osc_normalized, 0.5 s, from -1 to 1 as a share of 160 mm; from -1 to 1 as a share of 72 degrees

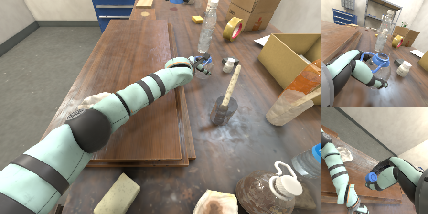R 623 -41 314, -1 0 -100, 42 91 0, 24, tips 13 20 105, 18 57 106, 4 57 105. L 764 -189 48, 24 -83 -50, -96 -27 0, 62, tips 13 -3 105, 18 -77 106, 3 -78 105. Camera 277 -3 384, 64 -1 -77, -2 -100 1

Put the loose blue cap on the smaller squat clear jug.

[0.000, 0.002, 0.000, 0.000, 0.000, 0.000, 0.77, 0.000, 0.000, 0.000, 0.000, 0.000, 0.000, 0.000, 0.000, 0.000, -0.089, 0.138, 0.359, 0.000, 0.000, 0.000, -0.18, 0.000, 0.000, 0.000, 0.000, 0.000, 0.000, 0.000, 0.000, 0.000]
